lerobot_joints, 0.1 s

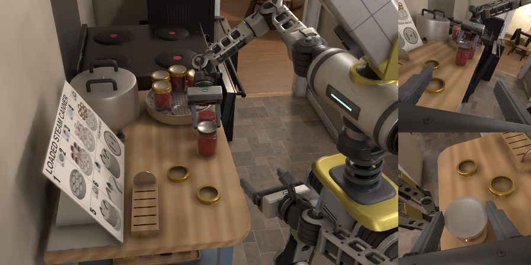R joints 75 105 -107 103 -31 61 -110, 280 -381 112, 22 77 -60, 96 -27 0, 63. L joints 54 54 -91 130 -43 10 -84, 278 -27 177, 2 -98 -17, -100 -2 -1, 94. Torso joints 486. Base. Camera 721 654 891, -30 -75 -59, -93 37 1
{"right_j1.pos": 75.1, "right_j2.pos": 105.2, "right_j3.pos": -107.1, "right_j4.pos": 103.1, "right_j5.pos": -31.4, "right_j6.pos": 61.4, "right_j7.pos": -109.7, "right_grip.pos": 58, "left_j1.pos": 54.3, "left_j2.pos": 54.4, "left_j3.pos": -90.9, "left_j4.pos": 130.3, "left_j5.pos": -43.3, "left_j6.pos": 10.0, "left_j7.pos": -84.2, "left_grip.pos": 85, "t1.pos": 486.0, "forward.pos": 0.0, "left.pos": 0.0, "turn_left.pos": 0.0}

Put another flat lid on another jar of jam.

{"right_j1.pos": 74.9, "right_j2.pos": 104.7, "right_j3.pos": -107.7, "right_j4.pos": 103.1, "right_j5.pos": -31.0, "right_j6.pos": 60.5, "right_j7.pos": -110.3, "right_grip.pos": 55, "left_j1.pos": 54.3, "left_j2.pos": 54.4, "left_j3.pos": -90.9, "left_j4.pos": 130.3, "left_j5.pos": -43.3, "left_j6.pos": 10.1, "left_j7.pos": -84.2, "left_grip.pos": 85, "t1.pos": 486.0, "forward.pos": 0.0, "left.pos": 0.0, "turn_left.pos": 0.0}
